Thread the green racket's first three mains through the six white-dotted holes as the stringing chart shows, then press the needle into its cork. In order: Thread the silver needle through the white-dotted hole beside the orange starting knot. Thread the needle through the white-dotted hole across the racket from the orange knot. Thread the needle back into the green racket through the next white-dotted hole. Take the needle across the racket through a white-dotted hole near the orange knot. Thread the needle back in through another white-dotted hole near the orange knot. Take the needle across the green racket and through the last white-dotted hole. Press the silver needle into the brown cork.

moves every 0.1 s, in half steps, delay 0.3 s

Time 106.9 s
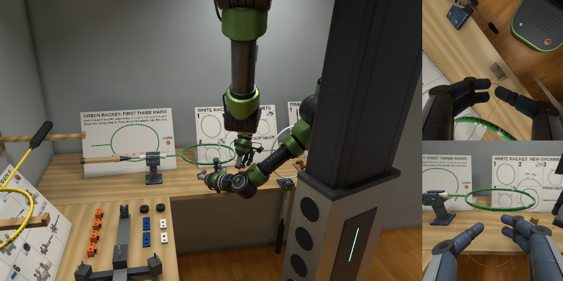C524 R504659530482525595597490521029t500476645i512522646m488522646e589580491 L542664552513597521446525420005t500512629i512489630m488489630e525578475

L501454498
L501448498
L502442499
L502442499
L502448499
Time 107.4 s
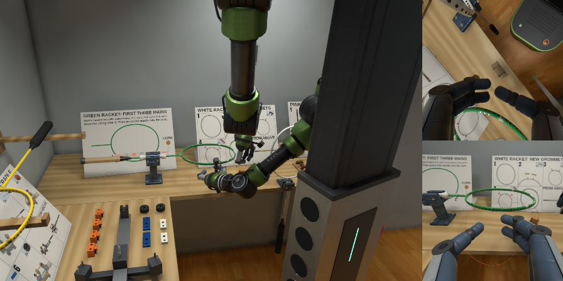C524 R504659530482525595597490521029t500476645i512522646m488522646e589580491 L542657552513597521446525420005t500512629i512489630m488489630e525579472

L502464499
hold
hold
hold
hold
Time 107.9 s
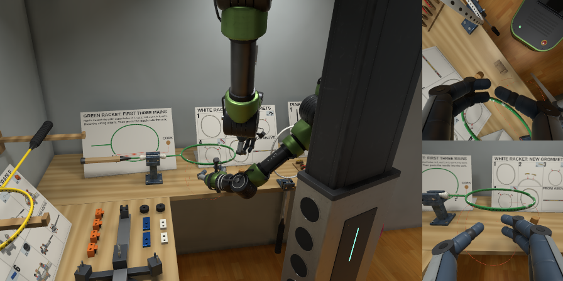C524 R504659530482525595597490521029t500476645i512522646m488522646e589580491 L542648552513597521446525420005t500512629i512489630m488489630e524580470

hold
hold
hold
hold
R528486503508500506500 L490490511505496488500t500505500i500496500m500496500
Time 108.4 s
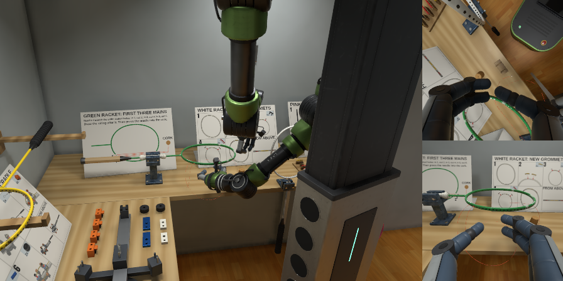C524 R504659530482525595597490521029t500476645i512522646m488522646e589580491 L542646552513597521446525420005t500512629i512489630m488489630e524580470

R558470508514500513500 L480480526512490474500t500507500i500494500m500494500
R597448516524498521500 L463458547524480457500
R623428522529498525500 L450438561533474446500
R638410524532498529500 L431416568544470439500
R642396521533498531500 L418398567550468439500
